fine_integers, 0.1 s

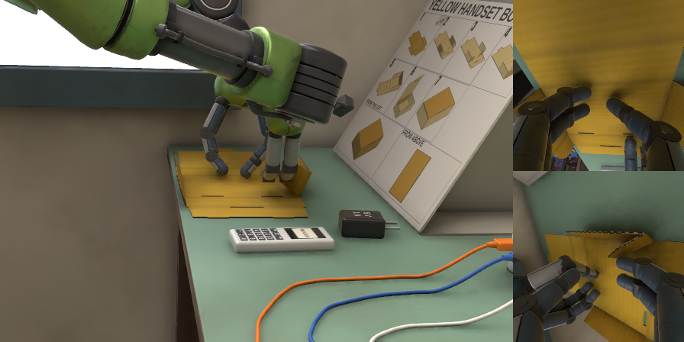R 478 124 50, 2 64 -77, -2 -77 -64, 41, tips 0 -29 146, 12 28 147, -12 28 146. L 433 178 21, -15 -26 -95, 96 -26 -8, 17, tips 0 18 145, 12 -17 146, -12 -17 147. Base. Camera 281 -893 293, 16 95 -25, 99 -16 4
47827,12433,5045,-24449,340,-112,4058,0,-2931,14573,1152,2849,14674,-1151,2824,14640,43287,17757,2065,23666,18381,-4217,1735,0,1778,14515,1151,-1660,14613,-1152,-1674,14666,0,0,0

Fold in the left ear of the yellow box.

45508,8175,4894,-24439,340,-109,3990,0,-2912,14569,1152,2786,14705,-1152,2819,14706,42988,17712,979,23699,18353,-4345,2256,0,2301,14716,1152,-1646,14816,-1151,-1734,14699,6,5,1
